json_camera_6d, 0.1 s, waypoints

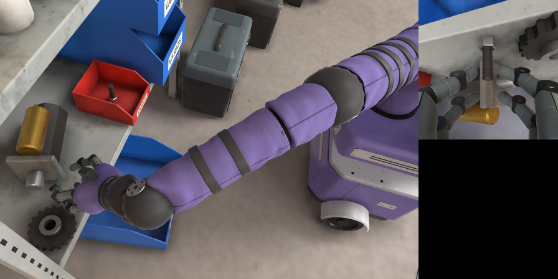R -275 85 642, -74 -4 67, -51 68 -52, 24, tips 19 -20 146, 18 20 147, -18 20 147, -18 -20 147. Camera 677, 12 -54 -83
{"arm": {"position": [-0.275, 0.085, 0.642], "rotation": [0.440, 0.729, 0.525, -0.513, 0.683, -0.519], "gripper": 0.024, "thumb": [0.019, -0.020, 0.146], "index": [0.018, 0.020, 0.147], "middle": [-0.018, 0.020, 0.147], "ring": [-0.018, -0.020, 0.147]}}

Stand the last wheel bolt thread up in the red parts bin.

{"arm": {"position": [-0.275, 0.085, 0.642], "rotation": [0.440, 0.728, 0.526, -0.512, 0.685, -0.519], "gripper": 0.014, "thumb": [0.019, -0.016, 0.147], "index": [0.018, 0.014, 0.147], "middle": [-0.018, 0.016, 0.147], "ring": [-0.018, -0.016, 0.147]}}
